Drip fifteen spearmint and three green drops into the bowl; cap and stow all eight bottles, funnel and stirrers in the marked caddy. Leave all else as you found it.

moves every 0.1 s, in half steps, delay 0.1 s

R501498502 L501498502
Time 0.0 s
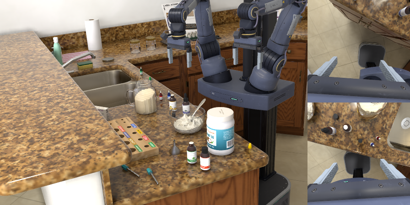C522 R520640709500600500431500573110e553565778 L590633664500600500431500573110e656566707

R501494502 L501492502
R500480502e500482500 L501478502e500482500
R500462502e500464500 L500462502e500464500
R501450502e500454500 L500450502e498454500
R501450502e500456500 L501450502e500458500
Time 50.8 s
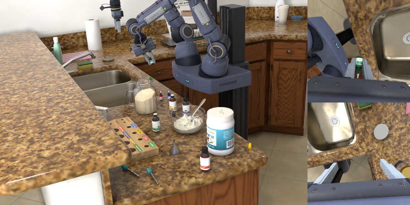C522 R430630899500600500476500597110e496557859 L487648754533590528406535499016e535557749

L536494367485516492500
L537490363485516492500
L536488365484516490500
L535490369483516487500
L535494371483518485500e474520481
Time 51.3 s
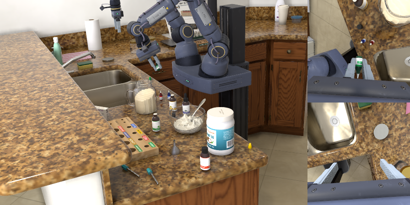C522 R430630899500600500476500597110e496557859 L495646719542590511409542507016e535559741

L534496373482518483500
L536496373478518482500
L538496367475518483500
L536494367473520483500
L532492366468520481500
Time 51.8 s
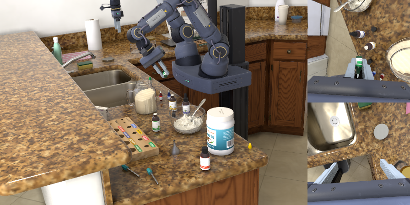C522 R430630899500600500476500597110e496557859 L504645685555583488418556511016e529564736

L527492369463520482500
L526490364460524486500
L529488361456524487500
L531486361453518490500
L529486367451512492500
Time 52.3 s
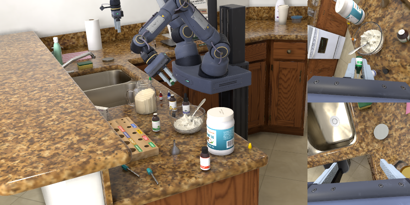C522 R430630899500600500476500597110e496557859 L511643650560565453429570505016e522570731

L530488373450500494500
L529494386452492496500
L526508405461492498500
L521522433476496498500
L513518466
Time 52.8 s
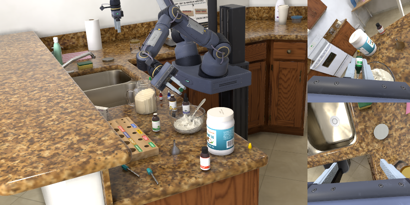C522 R430630899500600500476500597110e496557859 L518641620564538433433570476016e512586723

L505506489496500501500
L500498500
hold
hold
L502500500
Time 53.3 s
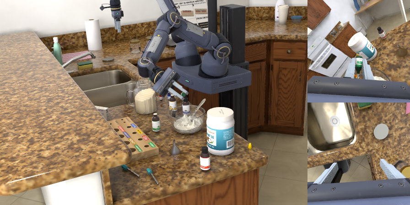C522 R430630899500600500476500597110e496557859 L519644615565534432433569471016e511590720

L502500500500502500496
L502500500500500500508
L504498501500500500500
hold
L502498500
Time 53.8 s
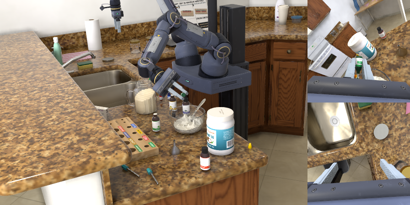C522 R430630899500600500476500597110e496557859 L519644615564534431433569472016e511590720

hold
hold
hold
hold
hold
hold
hold
L502500500500500500507
hold
hold
L504498501
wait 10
L498504500517508484500
L494510499534518465500
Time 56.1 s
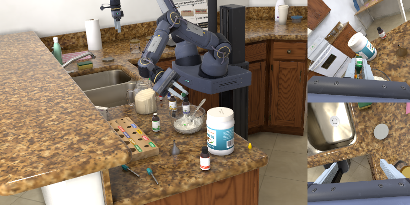C522 R430630899500600500476500597110e496557859 L519644615564534431433569472016e511590720

L494512499540522456500
L496510499537520460500
L498506500525512475500
hold
hold
